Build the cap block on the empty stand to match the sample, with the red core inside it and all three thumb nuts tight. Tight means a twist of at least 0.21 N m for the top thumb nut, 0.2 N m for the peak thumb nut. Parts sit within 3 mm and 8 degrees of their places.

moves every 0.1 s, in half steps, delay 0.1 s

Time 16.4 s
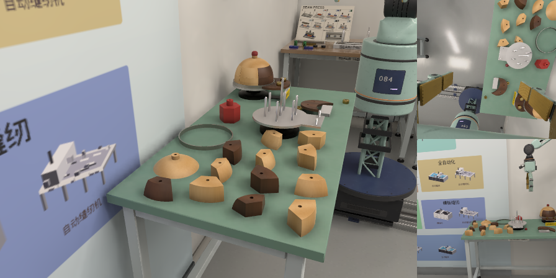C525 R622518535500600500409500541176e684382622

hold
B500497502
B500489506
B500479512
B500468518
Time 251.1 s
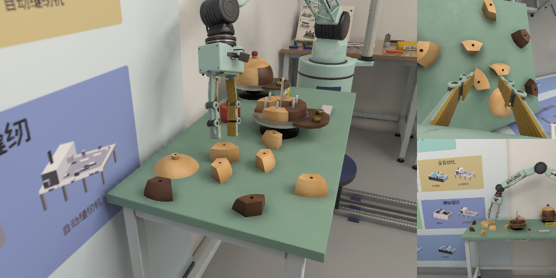C525 R508599484502595468441475423071e572474598

R502500501522456511500
R502502501523456510500
R502500501523456510500
R500504500522458506500
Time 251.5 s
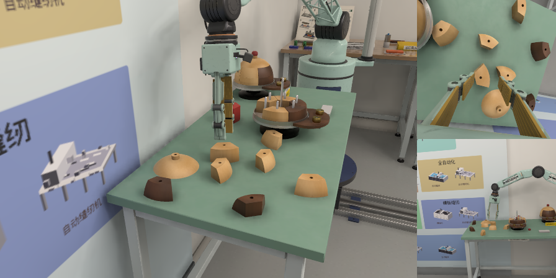C525 R508599485501599484473485405071e572483591

R502508501520462504500
R502514501516472503500
R502514501510484501500
R499510502
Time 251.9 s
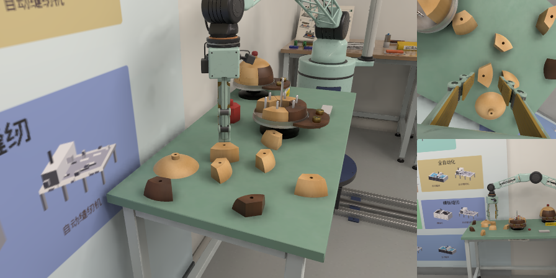C525 R508600485500600498501498400071e572496584

hold
R501500498500500500500
hold
hold
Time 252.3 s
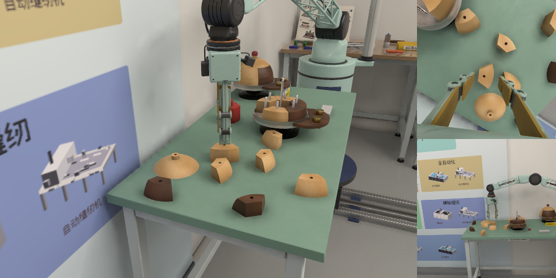C525 R508601485500600500504500400071e572499582

hold
R500514500
R500530500
R500546500
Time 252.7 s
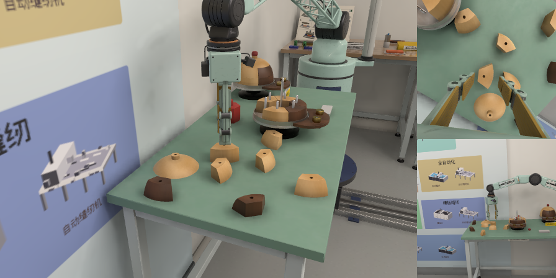C525 R508602485500600500504500400071e572499582

R500552500
R500542500
R500526500
R500508500
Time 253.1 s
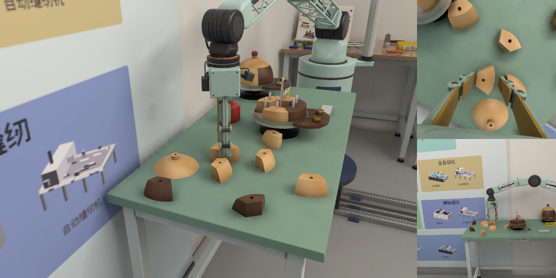C525 R508612485500600501504501400071e571503581

R500506500
hold
R500500500
hold
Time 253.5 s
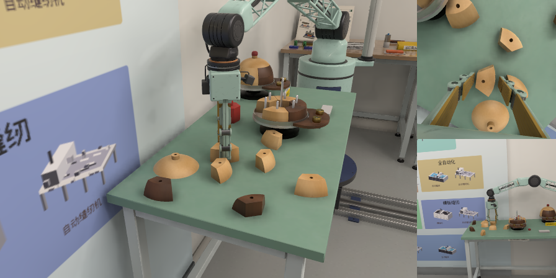C525 R508614485500600500504500400071e571503581

R500500500500502500460
R500500500500502500460
R500500500500500500460
R500500500500500500460
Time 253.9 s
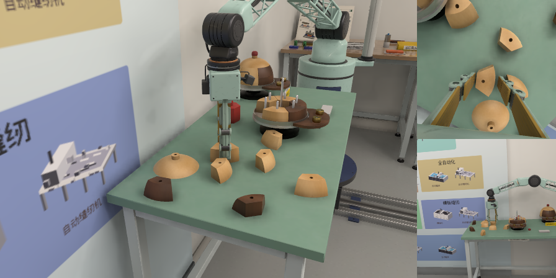C525 R508614485500600500503500400061e571503581

R500500500500500500460
R500500500500500500490
R500500500500500500490
R500500500500500500490
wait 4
R503486503500502500500
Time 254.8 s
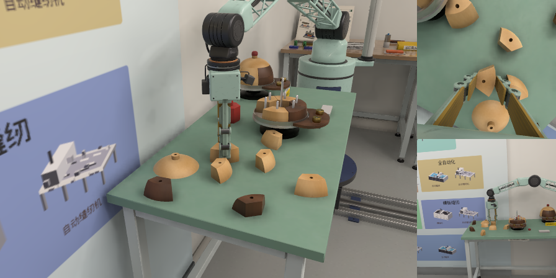C525 R508614485500600500503500400052e571503581

R506468508500506500500
R517448523500520500500
R530442539500534500500
R539442553500546500500
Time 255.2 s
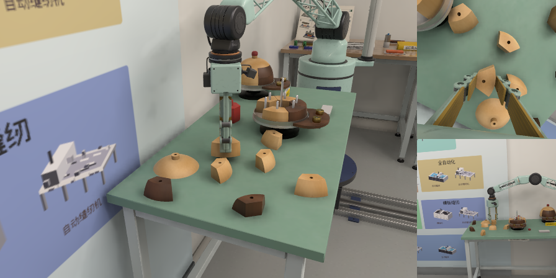C525 R510608487500600500495500400052e573496583

R545446561501552498500
R548448563503554497500
R550448565504556495500
R547448565504556495500
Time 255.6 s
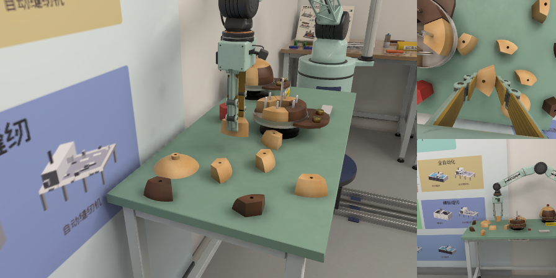C525 R519596500499600498458497409052e581470594

R545450564505556497500
R548450563505556497500
R549450562504556495500
R548452563503556497500
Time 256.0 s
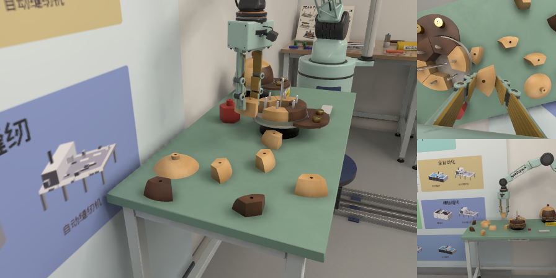C525 R530586514499600498423498436052e589451606

R548456563504556495500
R546474559504552495500
R540490554505546497500
R527506536505532497500
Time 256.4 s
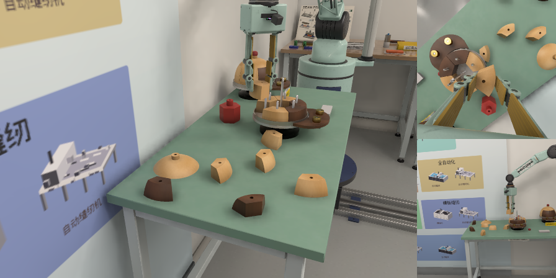C525 R540577528499600498404498474052e597437618

R514512517504516498500
R505512504503506497500
R501504498501502498500
R498500499
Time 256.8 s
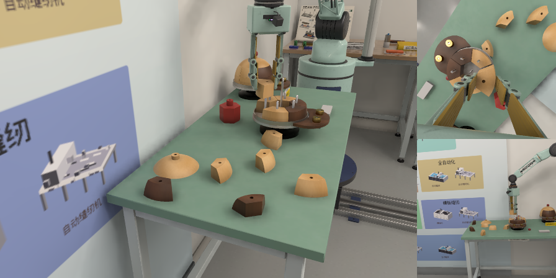C525 R544579534500600500401500490052e599434620

hold
R500500500
R502504501
R500508503
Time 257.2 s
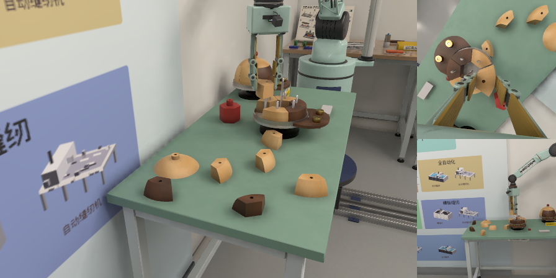C525 R544579533500600500401500490052e599434620

R500512503
R500512500
R500512500
R500514500
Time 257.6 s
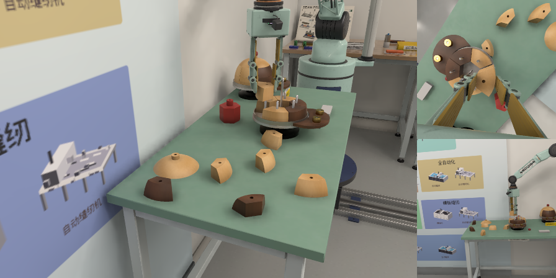C525 R544581534500600500401500490052e599435619

R500524500
R500536500
R500540500
R500538500
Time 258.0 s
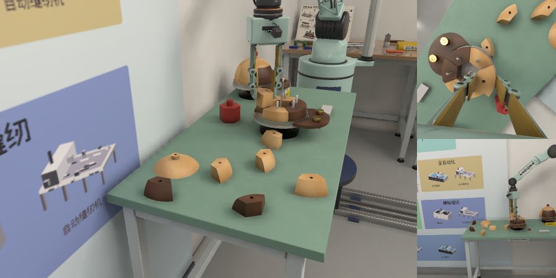C525 R544588534500600500401500490052e597437617

R500538500
R500538500
R500530500
R503520500
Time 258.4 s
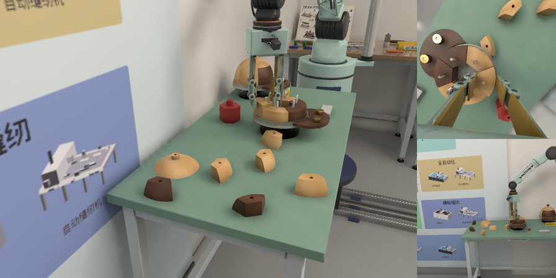C525 R544596534500600500401500490052e595441614

R502512501
R500506500
R500502500
hold
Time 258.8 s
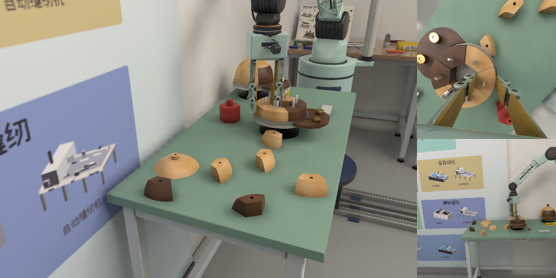C525 R544599534500600500401500490052e595442613

hold
R500500500500500500510
R500500500500500500507
hold
R503500500
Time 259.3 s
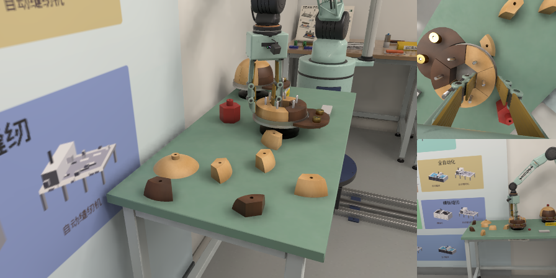C525 R544599534500600500401500490062e594442613

R501490498
R500472500
R500442500
R500412500
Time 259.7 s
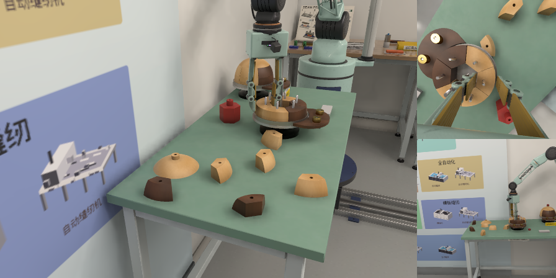C525 R544596534500600500401500490059e595441614

R501392498
R500388494
R494408476497498497500
R487442448493498496500
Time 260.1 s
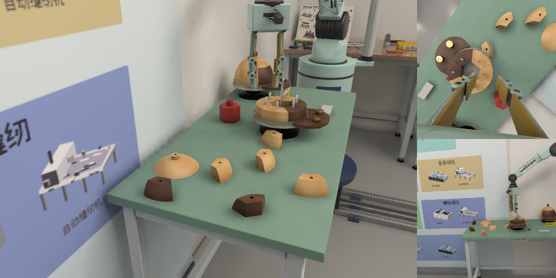C525 R544574533499600499401499490059e600432621

R481486422488498495540
R476520400483498495540
R474536390479498497540
R474544387477496496532
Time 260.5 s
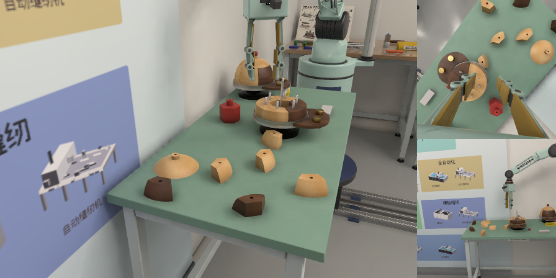C525 R541568518502600491401501488070e597437617

R474544387474496496500
R473542386473498498500
R474542387473498498500
R474544387473498498500
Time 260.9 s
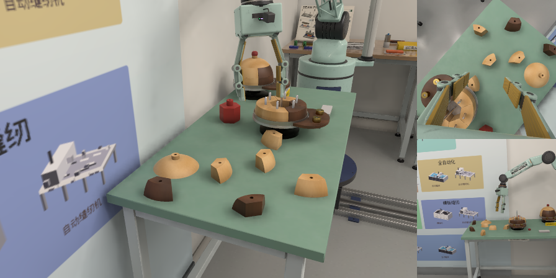C525 R535577493506597477401503486102e589452605

R474544387472498499500
R475544385472498499500
R474544387472500499500
R473544386470500498500
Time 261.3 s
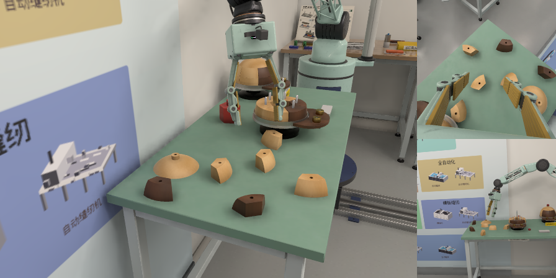C525 R530586469509593464401503483102e582469594

R474542384470498498500
R474544384470498498500
R476544388472500499500
R476544397472500499500
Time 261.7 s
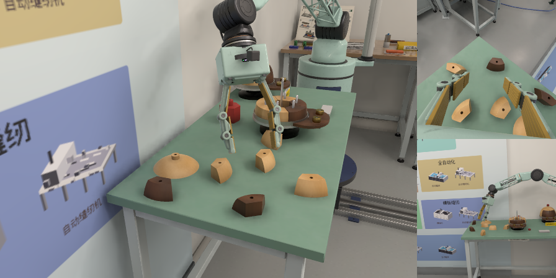C525 R524594445512586450402502481102e576492583

R482540415474500499500
R486534440482500500500
R493522465486500501500
hold
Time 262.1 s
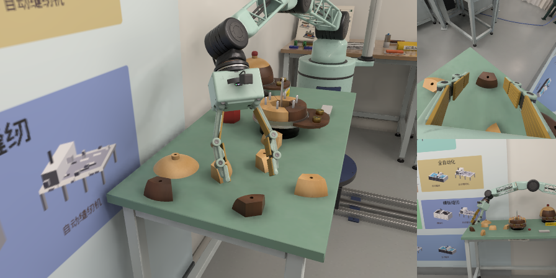C525 R520603427513579441402501480102e572516576

R497504495
hold
hold
hold
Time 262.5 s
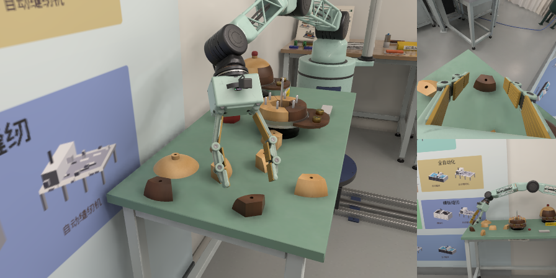C525 R520604425513577438402500480102e571517576

R499514502
R499530502
R499552502
R500560500
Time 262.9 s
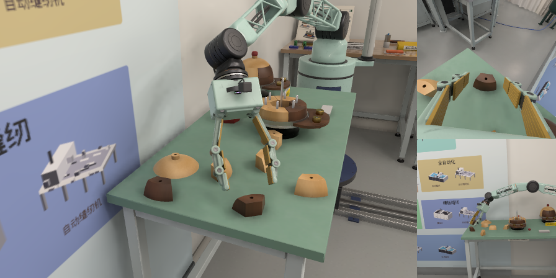C525 R520607426513577437402500480102e571517576

R498548499
R500526500
R502510501
R500506500
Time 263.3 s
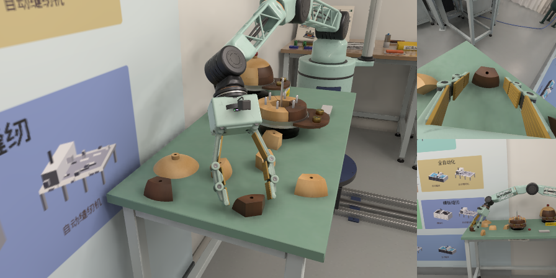C525 R520617426513577437402500480102e570522575

hold
hold
hold
R500500500500500500460
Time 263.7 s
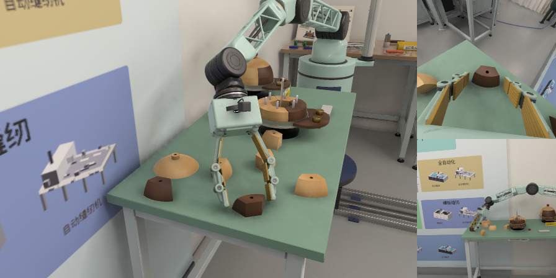C525 R520618426513577437402500480102e570523575

R500500500498500499460
R500500500500500500460
R500500500500500500460
R500500500500500500460
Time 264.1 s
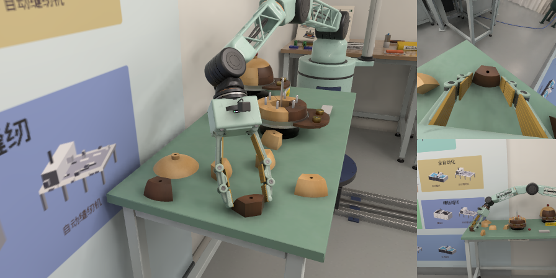C525 R520618426513577437402500480082e570523575

R500500500500500500490
R500500500500500500490
R500500500500500500490
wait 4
R500494500
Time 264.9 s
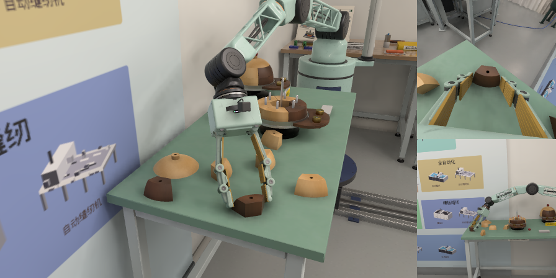C525 R520618426513576437402500480081e570523575

R500488500
R500478500
R500476500
R502484501
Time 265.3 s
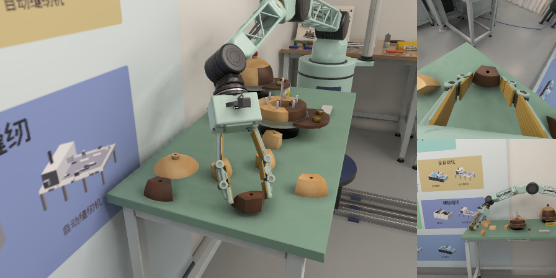C525 R520614426513576437402500480081e570521575

hold
hold
hold
R502484504500502500500
